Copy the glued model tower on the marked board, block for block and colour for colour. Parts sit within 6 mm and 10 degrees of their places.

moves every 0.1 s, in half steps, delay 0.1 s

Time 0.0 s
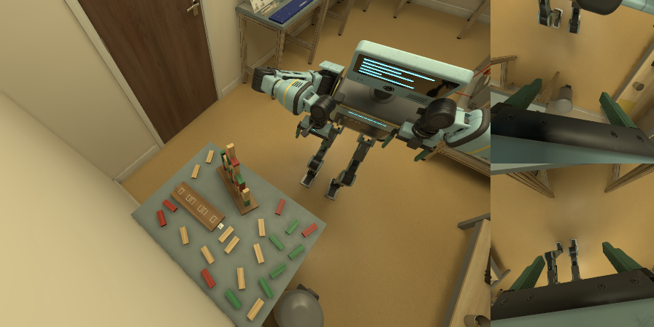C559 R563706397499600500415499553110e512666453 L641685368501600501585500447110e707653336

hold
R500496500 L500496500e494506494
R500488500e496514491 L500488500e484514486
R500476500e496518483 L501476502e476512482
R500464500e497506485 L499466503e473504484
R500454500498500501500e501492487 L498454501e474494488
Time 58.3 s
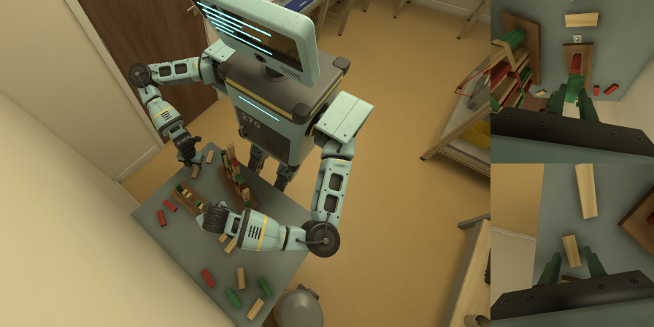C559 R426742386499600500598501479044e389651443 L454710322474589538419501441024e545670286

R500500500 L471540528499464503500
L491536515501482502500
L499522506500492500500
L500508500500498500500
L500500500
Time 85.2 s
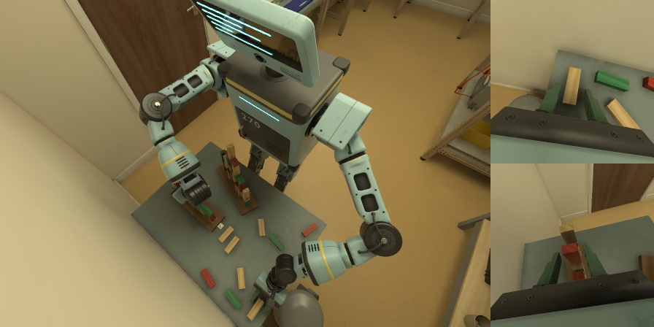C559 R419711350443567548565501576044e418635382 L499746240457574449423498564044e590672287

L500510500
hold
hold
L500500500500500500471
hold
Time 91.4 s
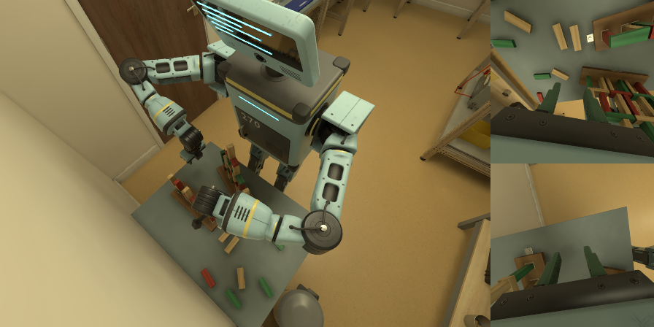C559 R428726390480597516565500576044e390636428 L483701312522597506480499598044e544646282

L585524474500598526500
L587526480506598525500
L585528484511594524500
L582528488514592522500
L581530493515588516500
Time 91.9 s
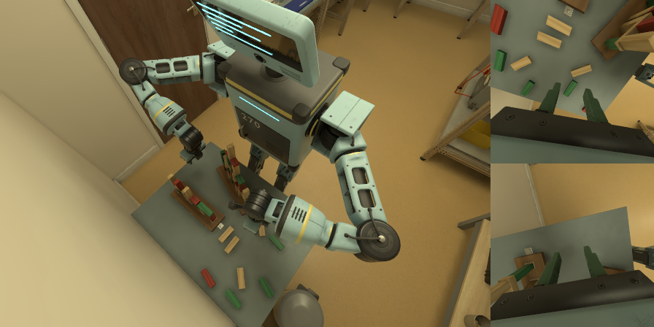C559 R428726389480597516565501576044e390636428 L504708307500600501557499582044e572649279

L581530496518582513500
L580532499521580510500
L582534502522580508500
L583538504522582505500
L587542506524586501500
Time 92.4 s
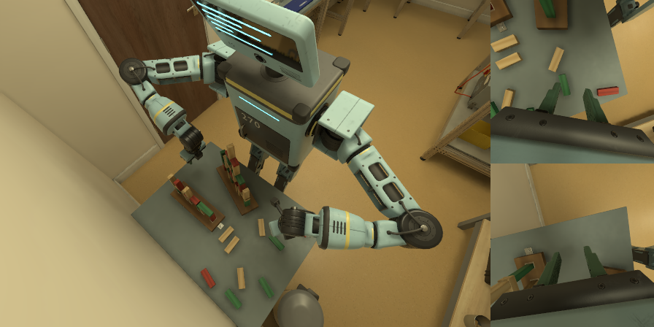C559 R428726389480597516565501576044e390636428 L526717306497598522598499519044e602652287

L593548507524590497500
L595556508525594491500
L593562507526596488500
L575562506520586487500e477520491
L555558505513570487500
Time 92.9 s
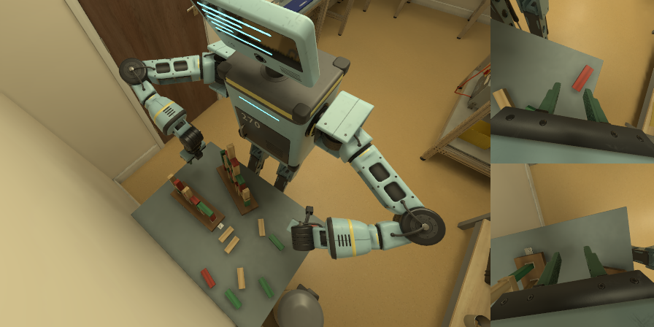C559 R428726389480597516565501576044e390636428 L552733308530589534574501433044e607656290

L532548501508546490500
L515538502504524495500
L504522500
hold
hold
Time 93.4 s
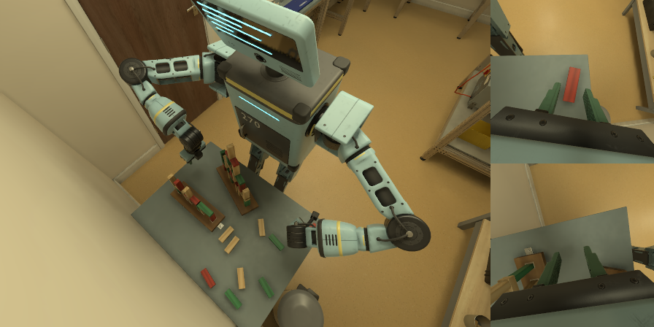C559 R428726389480597516565501576044e390636428 L557741309541586529557501418044e603660288

hold
L500500500
L500502500
L500516500
L501530502500498500500
L501532502
L500526500
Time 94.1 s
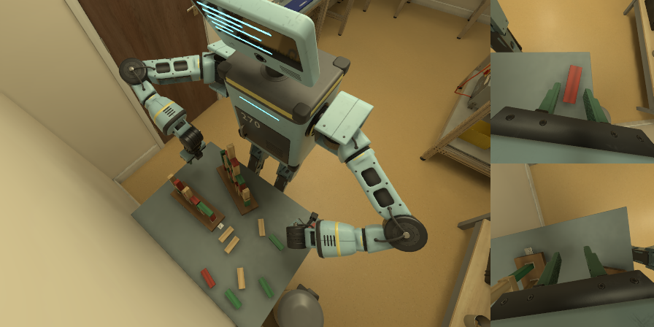C559 R428726389480597516565501576044e390636428 L557745309541586530558500419044e602661288

L500518500
L500510500
hold
hold
L500500500500500500471
hold
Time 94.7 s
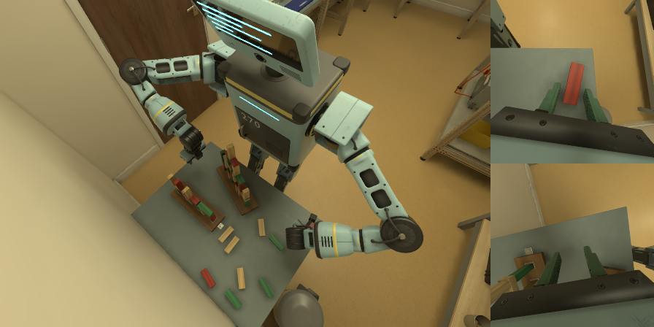C559 R428726389480597516565501576044e390636428 L557749309541586530558500419044e601663288

hold
hold
hold
hold
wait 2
L500472500
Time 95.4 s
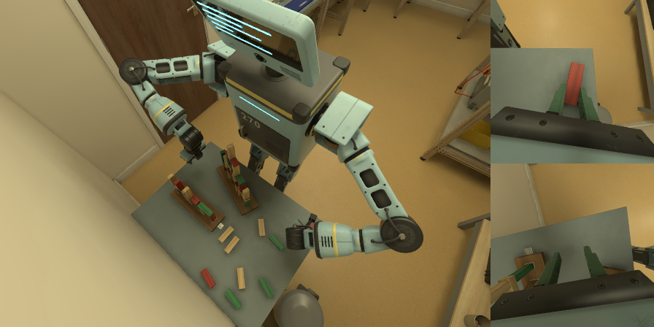C559 R428726389480597516565501576044e390636428 L557749309541586530558500419024e601663288

L497442502498494501500
L482430505493468507500
L463436509487438513500
L445446511479416516500
L432456513474406515500
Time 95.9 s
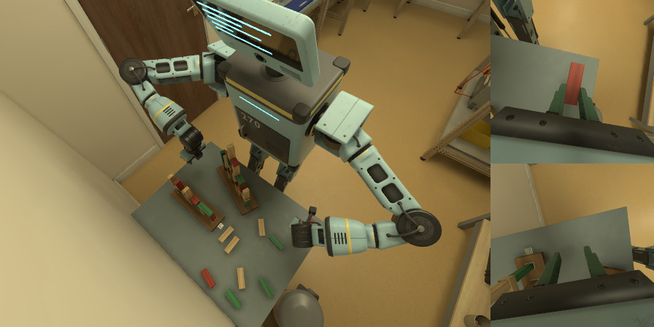C559 R428726389480597516565501576044e390636428 L551734310525591533581499441024e608657291

L428464510474408512500e510482505
L430470509475416506500
L433476507475420502500
L436480508477424498500
L436480508478426495500
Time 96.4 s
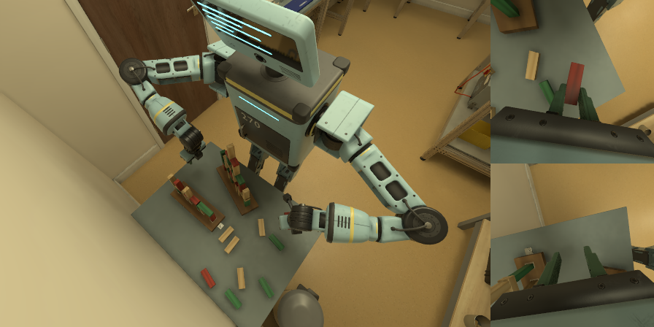C559 R428726389480597516565501576044e390636428 L533726313498598518598499518024e609654291

L436480508477426491500
L437480509478424488500
L434480512480420484500
L429480512483414480500
L425478517485410476500
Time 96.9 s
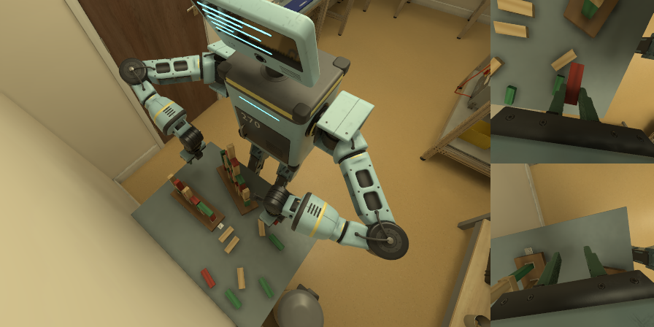C559 R428726389480597516565501576044e390636428 L516720315505600498562498578024e585659282

L421478522489404472500e352504500
L419478526494402468500e358472505
L417476527497402469500e378468514
L416476528503400472500e403490522
L413478532510400472500e424506525
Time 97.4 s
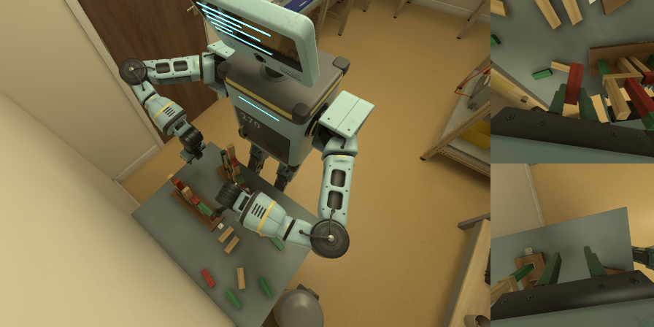C559 R428726389480597516565501576044e390636428 L494714321534594509477499597024e547658282

L412480533517400475500e441512523
L409478532521402477500
L408478531524402482500
L406482532527400487500
L407484529529400493500e518540503
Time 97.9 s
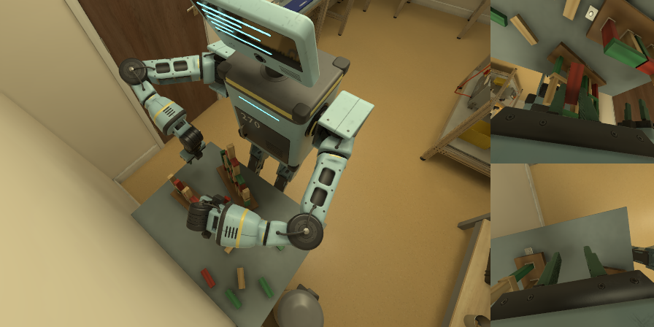C559 R428726389480597516565501576044e390636428 L469708330524580555408500540024e532661288

L408484523532400498500
L417486515528408503500
L433490510523424507500
L450494508517444508500
L467500504512460507500
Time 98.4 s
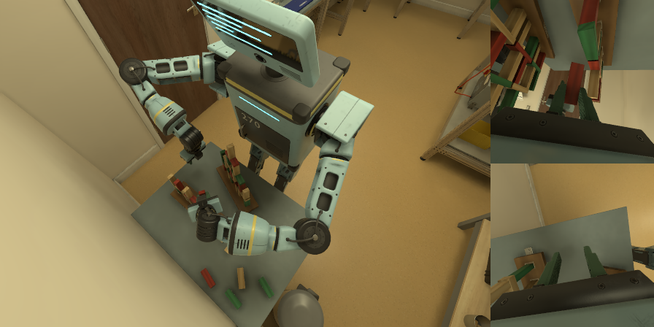C559 R428726389480597516565501576044e390636428 L447704336471562573408502461024e539670288

L481500500506476506500
L493500500502490503500
hold
hold
L497502499500496500500
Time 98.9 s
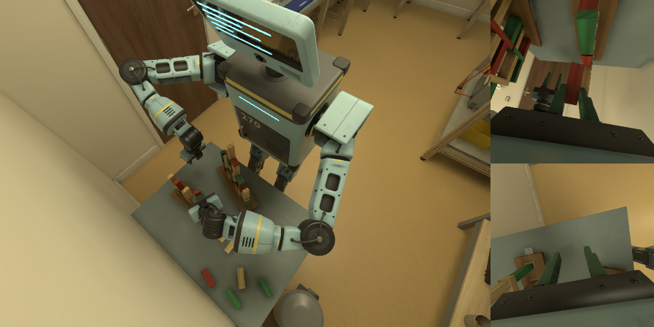C559 R428726389480597516565501576044e390636428 L443704336458558570415501448024e543673288

L484504501505478504500
L469506503510462508500
L465512508510458508500
L469518511508464509500
L478520510504478507500
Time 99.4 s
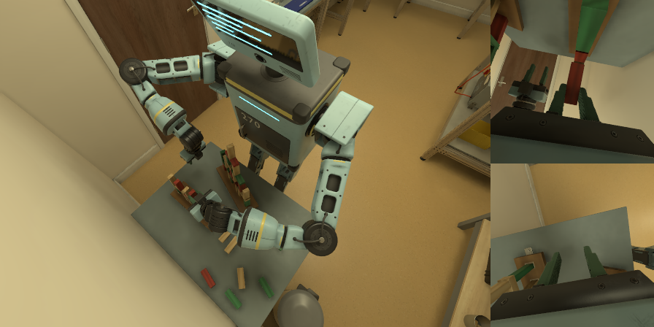C559 R428726389480597516565501576044e390636428 L437706337439552559431502427024e546675288

L487520509
L493518504
L498514501
L500508500
L500504500500500500520
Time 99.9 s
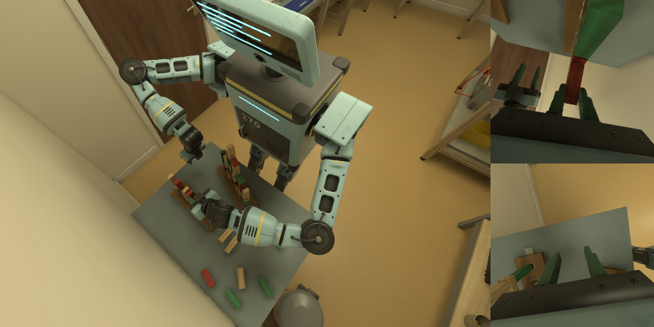C559 R428726389480597516565501576044e390636428 L435710339434550556436501423024e545678289

hold
hold
hold
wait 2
L509468492
L521438482496502498500
